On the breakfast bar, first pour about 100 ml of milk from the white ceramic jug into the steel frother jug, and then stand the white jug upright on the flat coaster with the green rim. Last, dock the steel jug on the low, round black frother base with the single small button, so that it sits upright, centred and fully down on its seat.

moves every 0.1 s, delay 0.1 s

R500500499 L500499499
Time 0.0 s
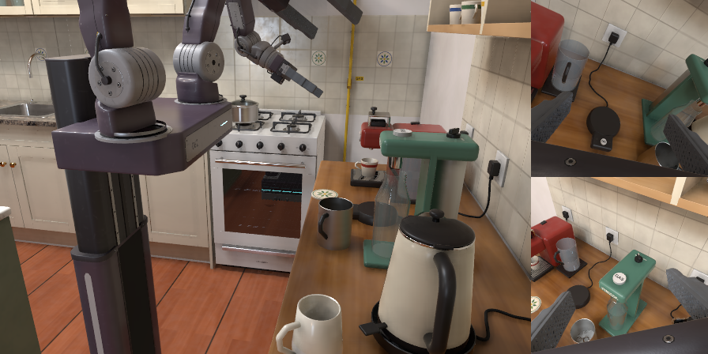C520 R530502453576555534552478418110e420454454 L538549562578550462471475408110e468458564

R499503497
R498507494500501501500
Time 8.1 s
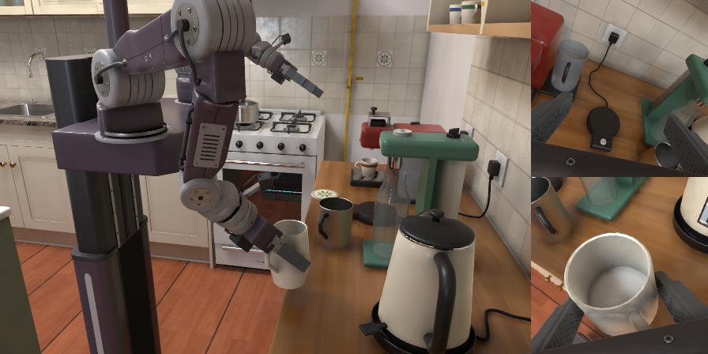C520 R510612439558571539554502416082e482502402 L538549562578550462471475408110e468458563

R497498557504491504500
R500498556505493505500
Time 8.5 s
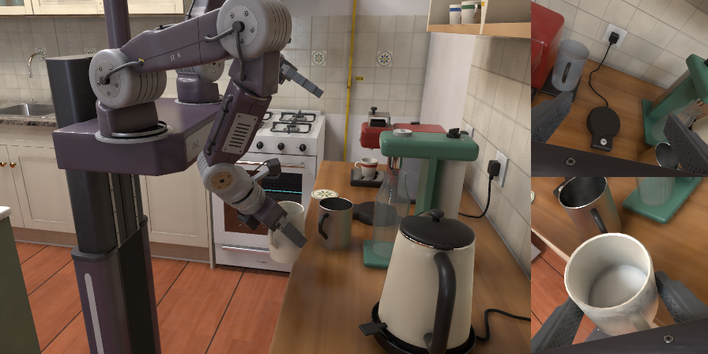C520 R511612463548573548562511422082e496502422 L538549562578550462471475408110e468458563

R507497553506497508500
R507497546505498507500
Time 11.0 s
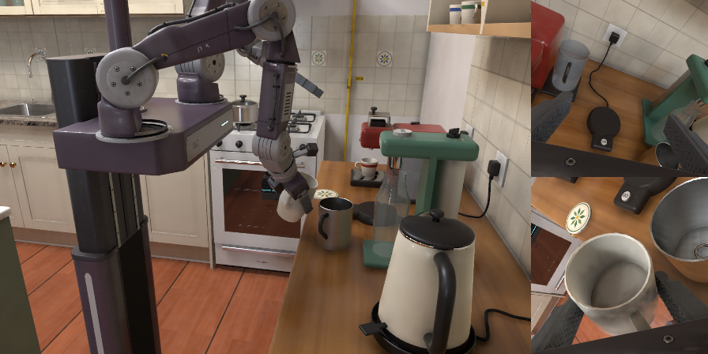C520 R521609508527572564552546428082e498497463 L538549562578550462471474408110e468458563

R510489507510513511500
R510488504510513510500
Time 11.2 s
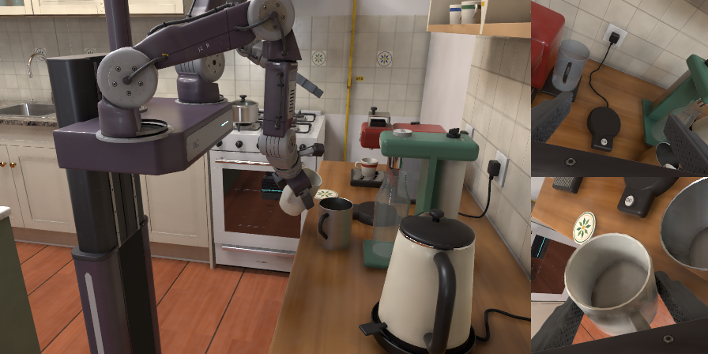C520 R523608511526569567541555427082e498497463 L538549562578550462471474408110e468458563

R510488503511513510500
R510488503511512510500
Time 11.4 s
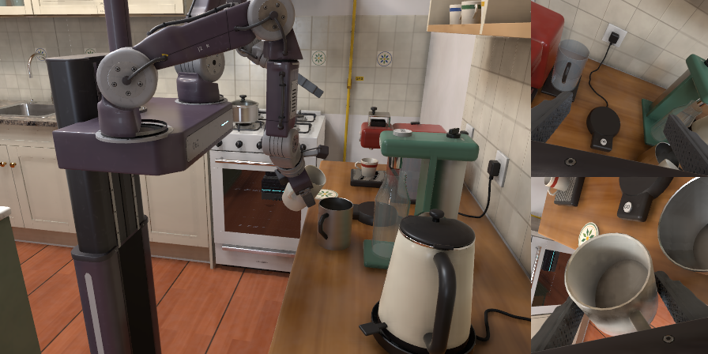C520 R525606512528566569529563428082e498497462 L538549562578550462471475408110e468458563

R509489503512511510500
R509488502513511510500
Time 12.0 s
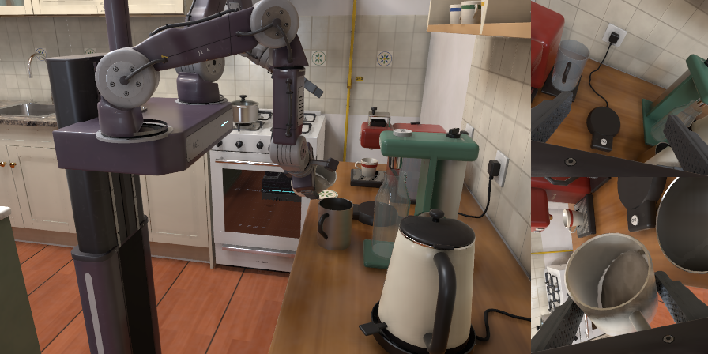C520 R532600513532552579498584446082e501502457 L538549562578550462471475408110e468458563

R505494499514507507500
R504495499511505506500
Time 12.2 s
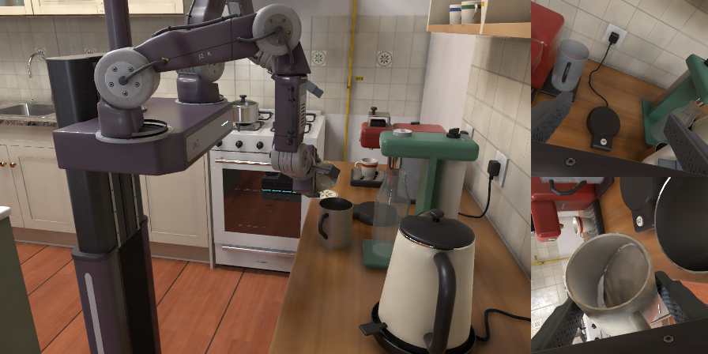C520 R533599513534545583491589456082e502506455 L538549562578550462471475408110e468458564

R501496498508503504500
R500497498506502502500
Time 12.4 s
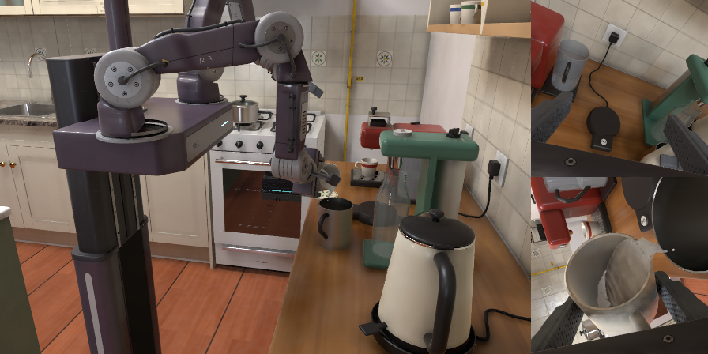C520 R534598513534540585486592463082e503508454 L538549562578550462471474408110e468458564

R500497498505501502500
R500497499504501502500
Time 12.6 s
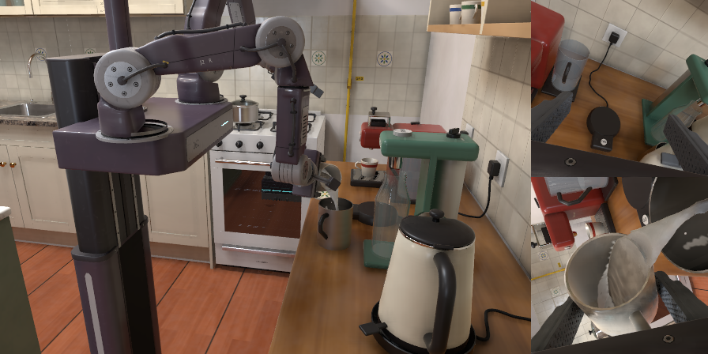C520 R534598513535537586484593467082e503510453 L538549562578550462471474408110e468458564

R500497498504501502500
R500497498504501502500
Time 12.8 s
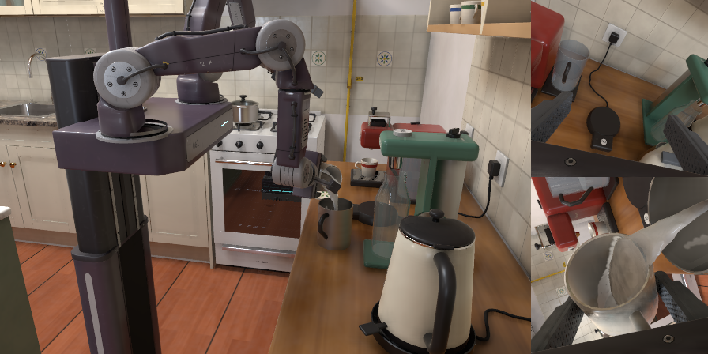C520 R535598513535535587482593469082e503511453 L538549562578550462471474408110e468458564

R500497498504501501500
R500497498504502501500
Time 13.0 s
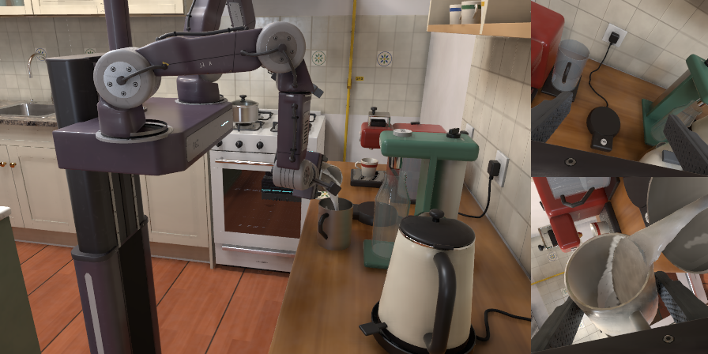C520 R535597513535533588481594472082e504512452 L538549562578550462471474408110e468458564

R500497498505502502500
hold
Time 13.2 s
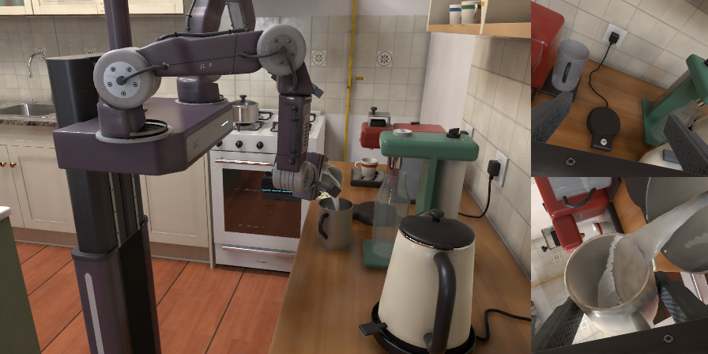C520 R535597513536531588479595475082e504513452 L538549562578550462471474408110e468458564

R498499499499499499500
R496500500494498497500
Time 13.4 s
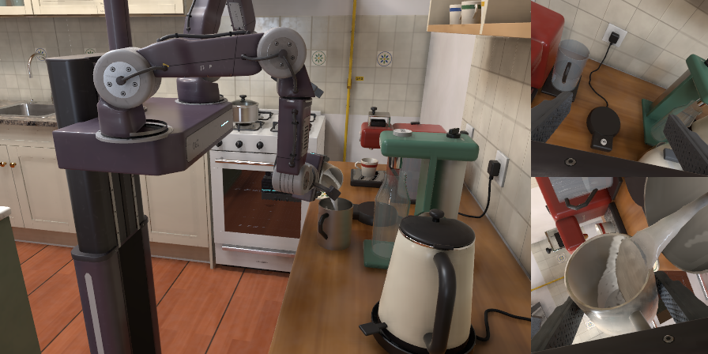C520 R535597512536530588478595477082e504513452 L538549562578550462471474408110e468458564

R494501501490497495500
R494502501487495493500
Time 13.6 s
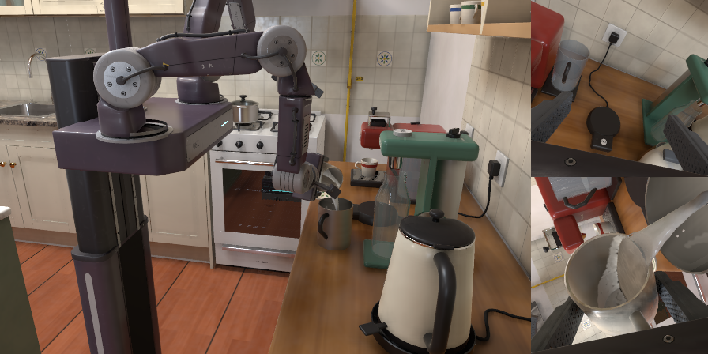C520 R535597513535534587481594471082e503510453 L538549562578550462471475408110e468458564

R493503500485494492500
R492503499485493492500
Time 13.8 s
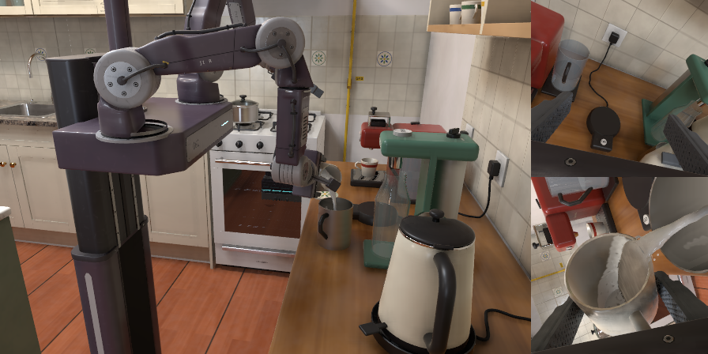C520 R534598513534542584488591460082e502506455 L538549562578550462471474408110e468458564

R491504499485493491500
R491505499486492491500
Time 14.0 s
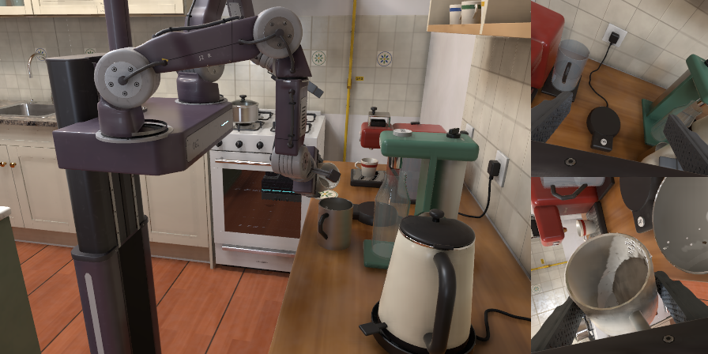C520 R532599513532549581495586450082e501502457 L538549562578550462471474408110e468458564

R490506498487491491500
R489506498487490491500
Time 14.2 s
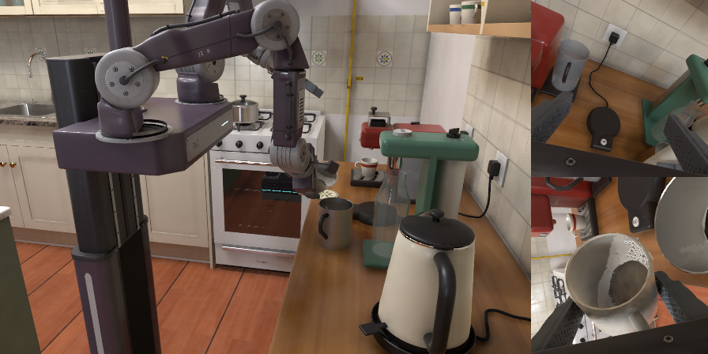C520 R531601513531555577504580441082e500500459 L538549562578550462471474408110e468458564

R488507497488490490500
R489508497489490490500
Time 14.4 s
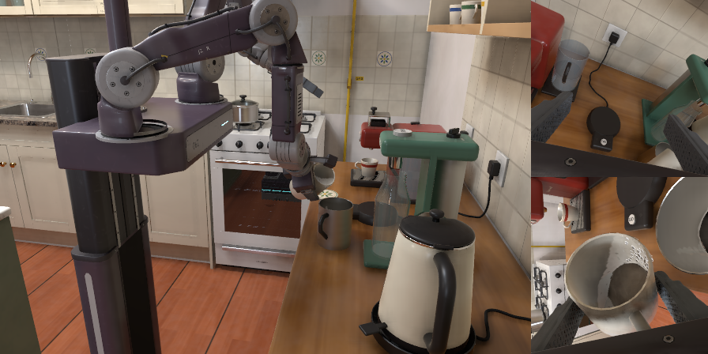C520 R529602513530561574514574434082e499498461 L538549562578550462471474408110e468458563

R488509496489489490500
R488508495490488490500
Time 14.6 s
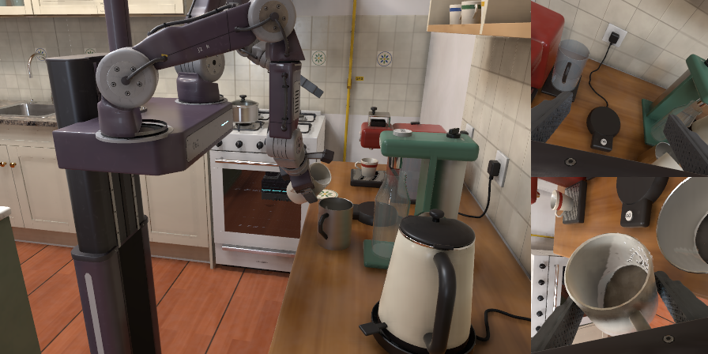C520 R526605512529565571524566429082e498497462 L538549562578550462471475408110e468458563

R489507494491488490500
R491505495491488489500
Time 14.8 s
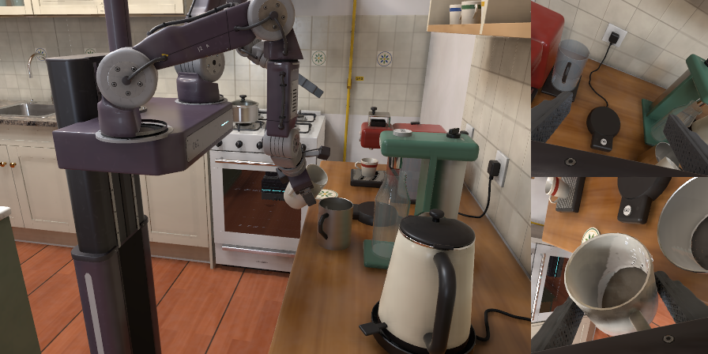C520 R524607511528568568535559427082e498497463 L538549562578550462471474408110e468458563

R495502499492488488500
R499498503493489488500
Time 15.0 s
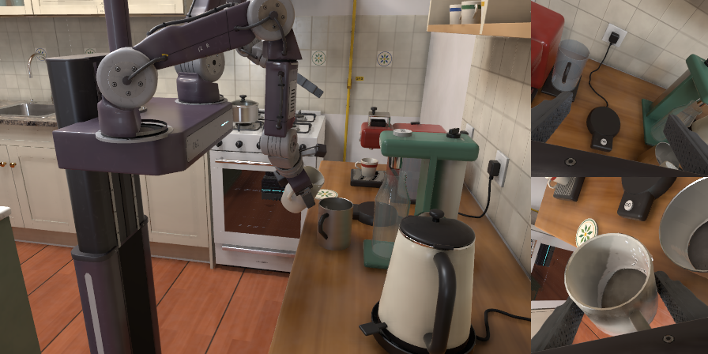C520 R523608510527570566546550427082e497497464 L538549562578550462471475408110e468458563

R502496506494489487500
R503495507494489486500
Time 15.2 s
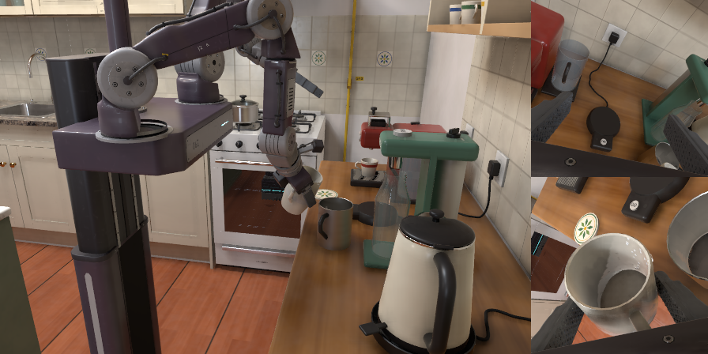C520 R523608512528571564556542429082e497496466 L538549562578550462471475408110e468458564

R504495507494489486500
R504495507494488487500
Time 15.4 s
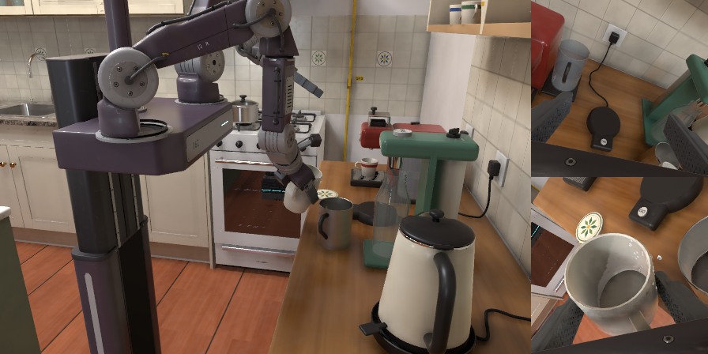C520 R524607513530571563566532432082e496495468 L538549562578550462471474408110e468458563

R504495507494488487500
R504494507494489486500
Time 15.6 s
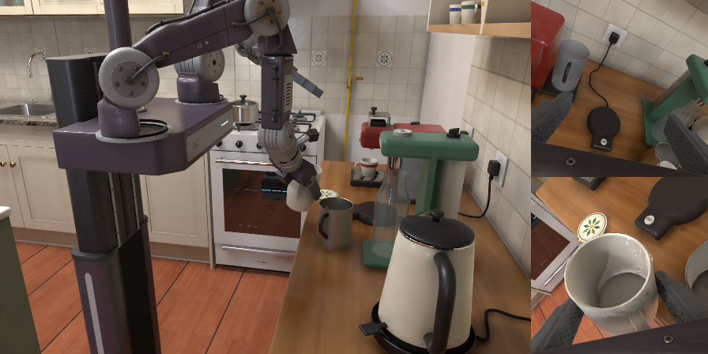C520 R525606515531571563574522437082e495495470 L538549562578550462471475408110e468458563

R504495506495490487500
R503495506495491489500
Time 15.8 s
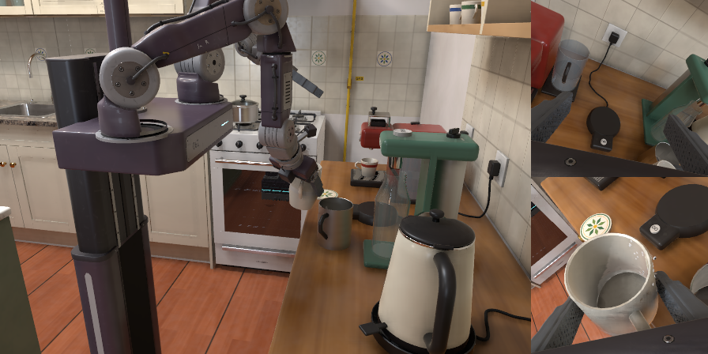C520 R526606517534571562581512442082e494494471 L538549562578550462471475408110e468458563

R501496504497493492500
R500497502498496495500
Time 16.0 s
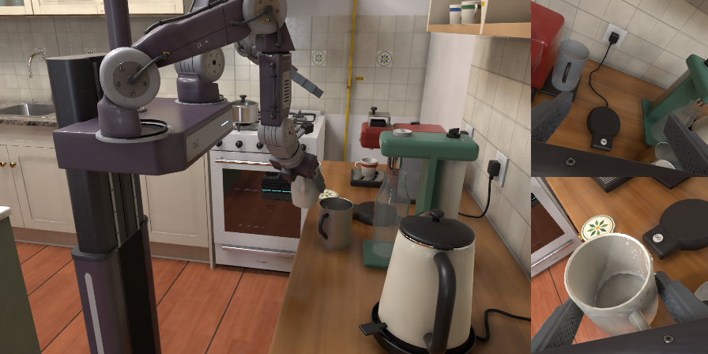C520 R527605518535571561585504447082e494494472 L538549562578550462471475408110e468458563

R500498500499498497500
hold
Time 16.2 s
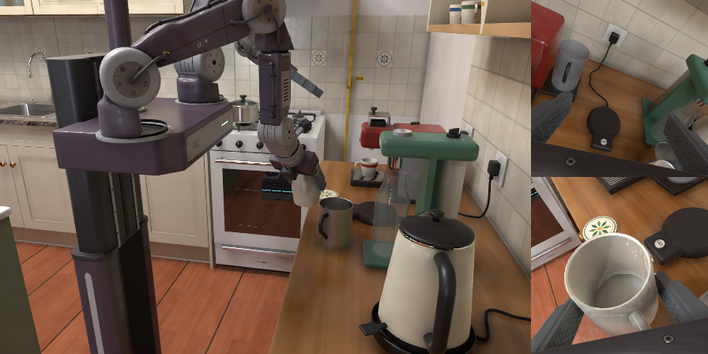C520 R527605519536571561586501449082e494494473 L538549562578550462471474408110e468458563

hold
hold
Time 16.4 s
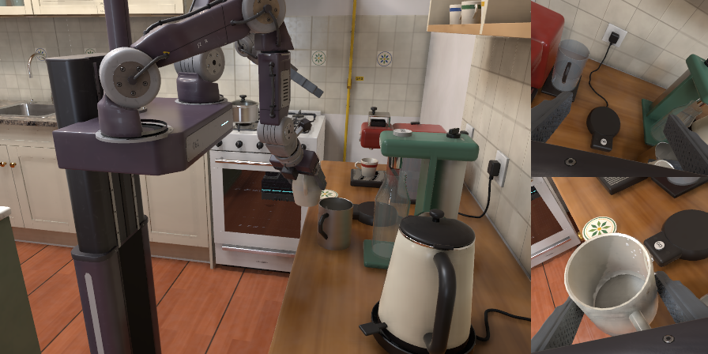C520 R528605519536570561586500450082e494494473 L538549562578550462471475408110e468458563

hold
R500500504
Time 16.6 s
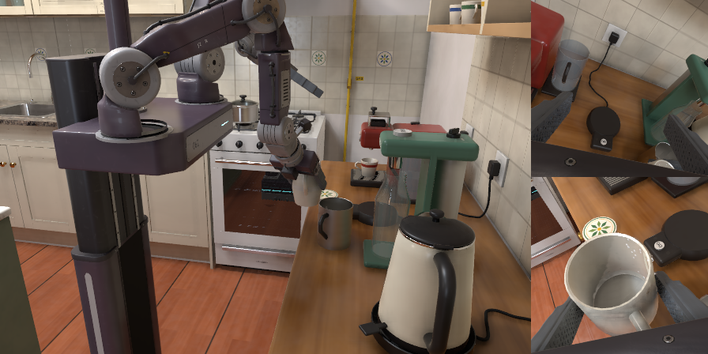C520 R528605519536570561586500450082e494494473 L538549562578550462471475408110e468458563

R503501510
R507502521
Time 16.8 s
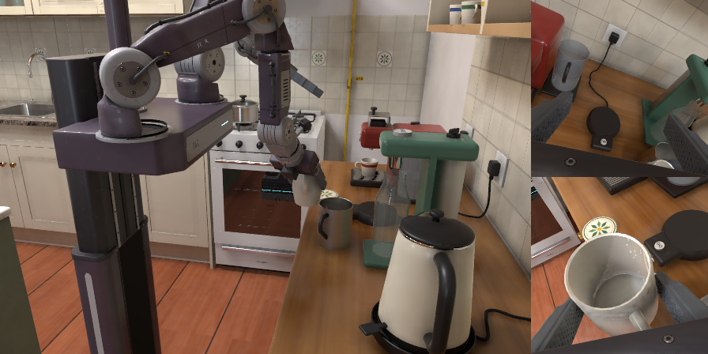C520 R528605520536570561586500450082e493495474 L538549562578550462471475408110e468458563

R511504530
R514506540
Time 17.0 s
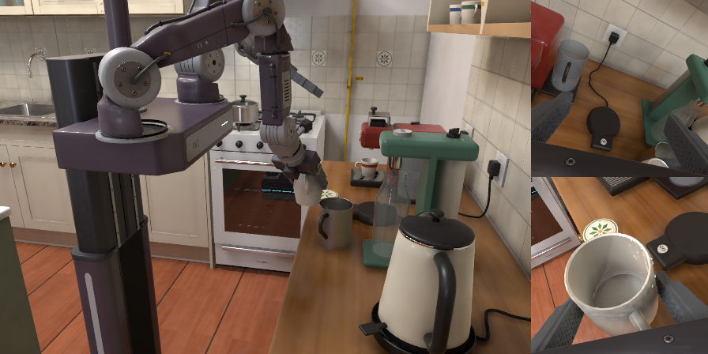C520 R530606525536571561587500450082e493497478 L538549562578550462471475408110e468458563

R517507546
R518507549
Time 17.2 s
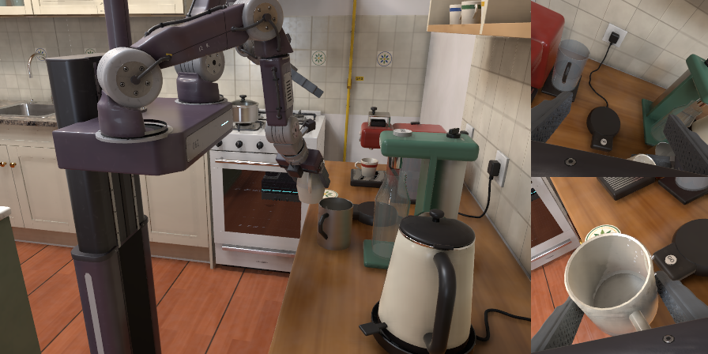C520 R534608534535571561587500450082e491501483 L538549562578550462471475408110e468458563

R518507550
R518506550
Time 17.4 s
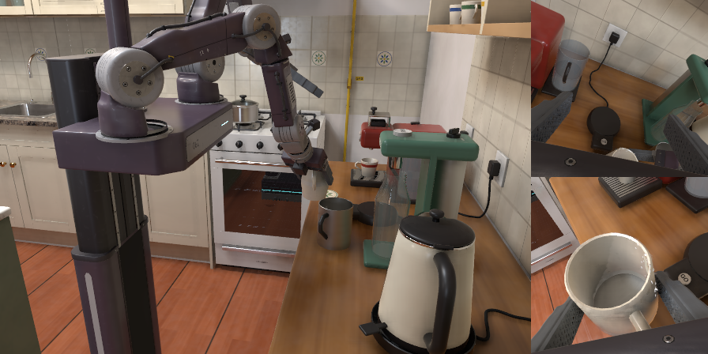C520 R538610545535571561587500450082e490506488 L538549562578550462471475408110e468458563

R518506548
R515505542
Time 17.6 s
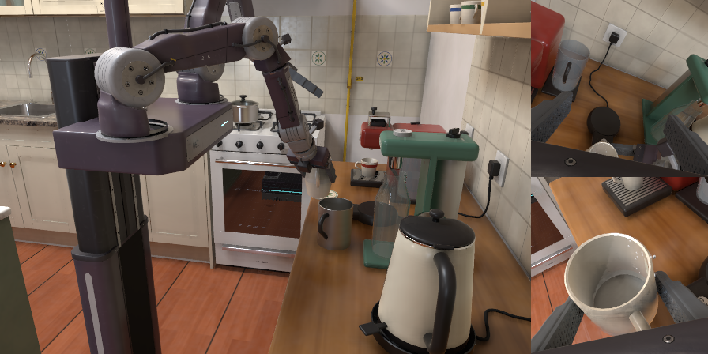C520 R542612555535571561587500450082e489513492 L538549562578550462471475408110e468458563

R513504535
R511502527
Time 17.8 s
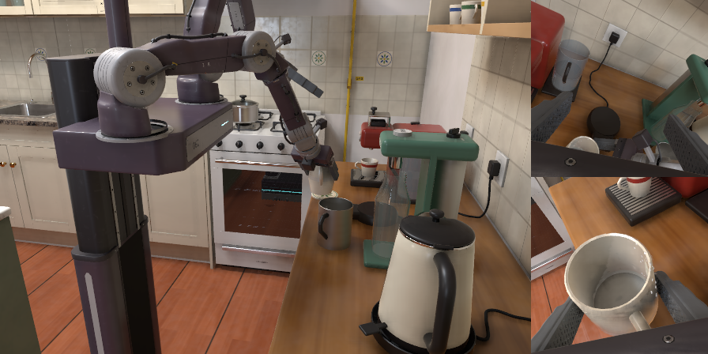C520 R545614564535571561587500450082e488520495 L538549562578550462471475408110e468458563

R509503520
R506507513
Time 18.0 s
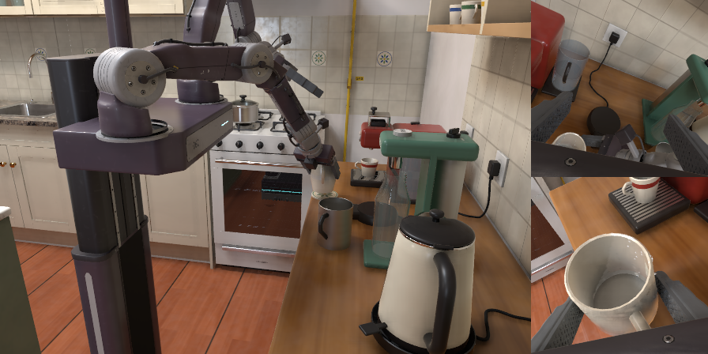C520 R547615569535571561587500450082e487526496 L538549562578550462471475408110e468458563

R504512508
R502512503
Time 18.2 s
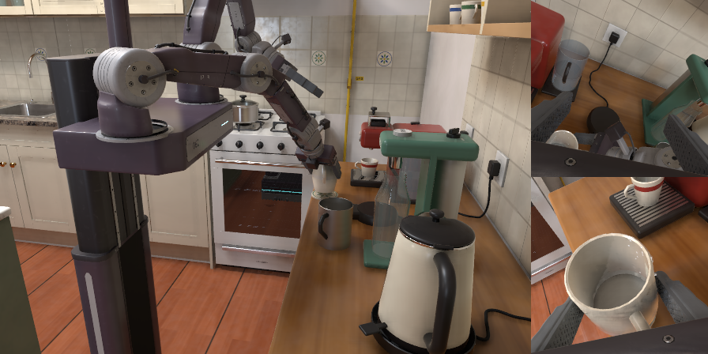C520 R548617572535571561587500450082e486532496 L538549562578550462471475408110e468458563

R501509500
R500504499
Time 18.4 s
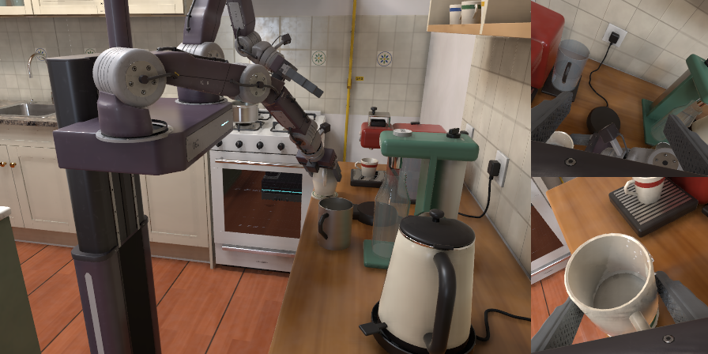C520 R549620573536571561586500450082e486535496 L538549562578550462471475408110e468458563

R499500498
hold
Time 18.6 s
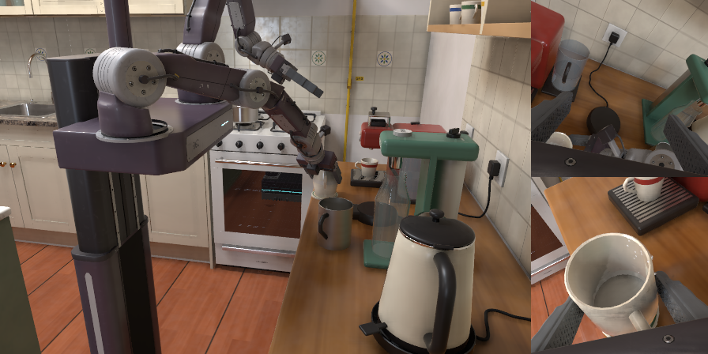C520 R549621573536570561586500450082e486536496 L538549562578550462471474408110e468458563

hold
hold
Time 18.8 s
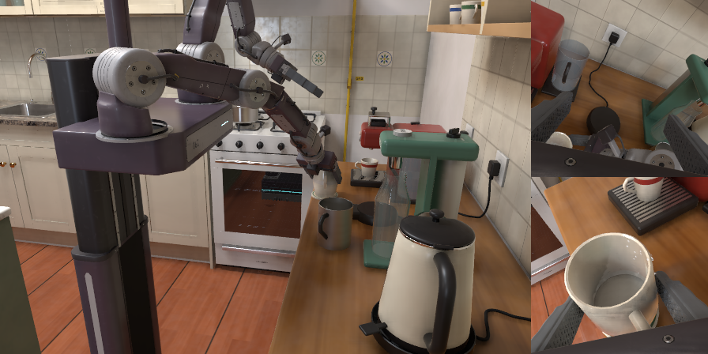C520 R549621573536570561586500450082e486536496 L538549562578550462471474408110e468458563

R499500499500500500527 L499499499
hold
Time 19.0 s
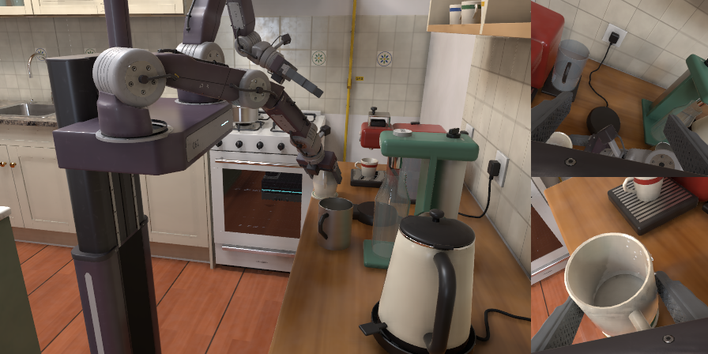C520 R549621573536570561586500450082e486536496 L538549562578550462471474408110e468458563

hold
hold
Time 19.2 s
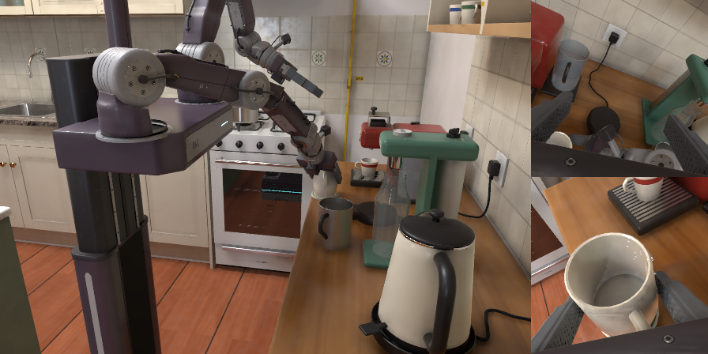C520 R549621573536570561586500450105e486537496 L538549562578550462471475408110e468458563

hold
hold
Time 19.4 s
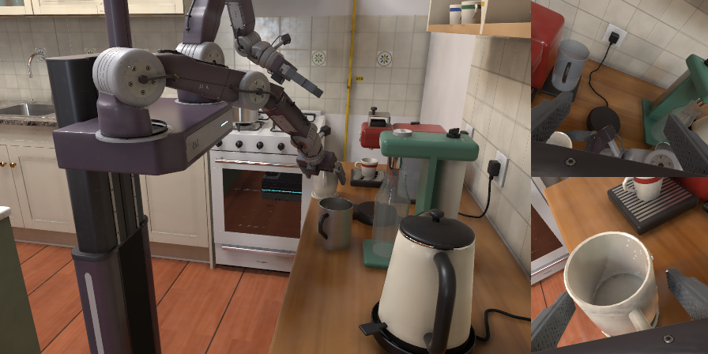C520 R549621573536570561586500450109e486537496 L538549562578550462471474408110e468458563

R498497497
R496493495
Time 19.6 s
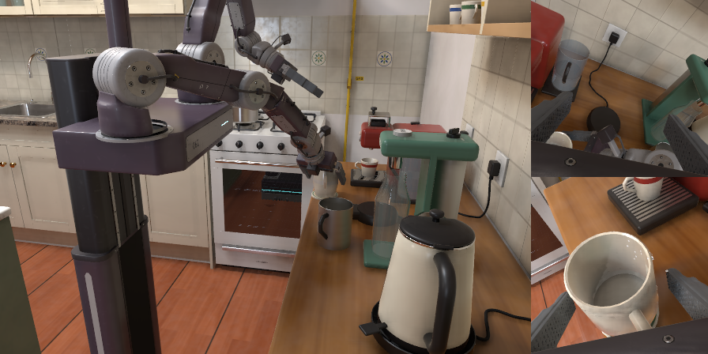C520 R549621573536570561586500450109e486536496 L538549562578550462471474408110e468458563

R494489491
R492484487
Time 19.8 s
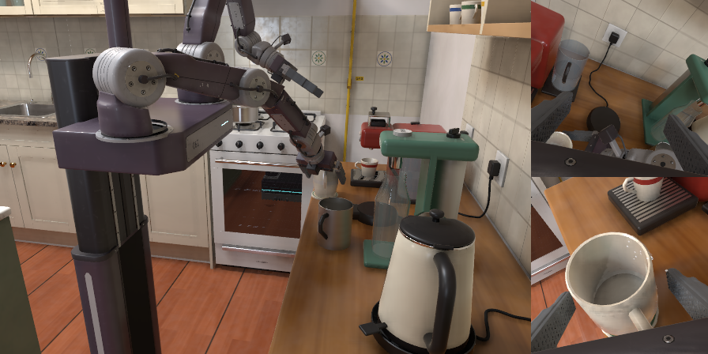C520 R548620572536570561586500450109e486531496 L538549562578550462471475408110e468458563

R489479480
R487474473
